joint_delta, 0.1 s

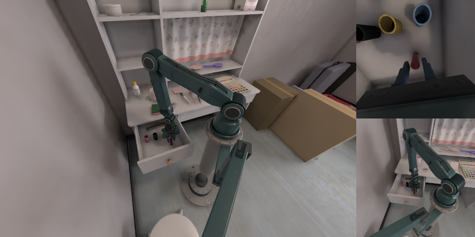R joints -2 65 130 0 -15 46, 292 10 65, 0 0 -100, -70 -71 0, 33. Camera 53 426 774, 28 -64 -72, -91 -41 0

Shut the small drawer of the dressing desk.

R498471517502511503500
